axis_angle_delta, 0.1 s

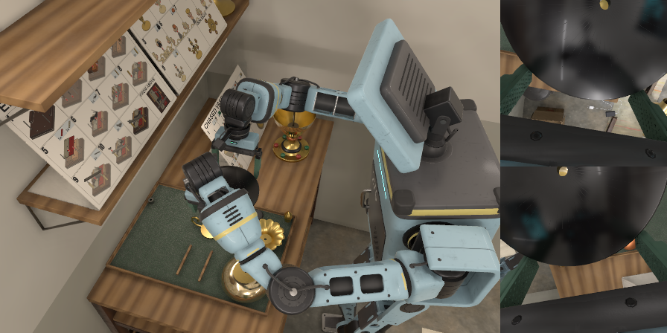R 486 -54 407, 4 18 -98, 97 -22 0, 110. L 521 101 405, -5 -19 -98, -97 22 0, 110. Base. Camera 373 719 1274, 6 -67 -74, -100 -8 -1

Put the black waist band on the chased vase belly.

right position: 0.1 0.5 0.2; rotation: 0.78 -0.49 -0.39 1.4; gripper: 11.0
left position: -0.3 -0.8 0.2; rotation: -0.89 0.15 -0.44 1.2; gripper: 10.9
base: 0.0 -0.2 -0.7
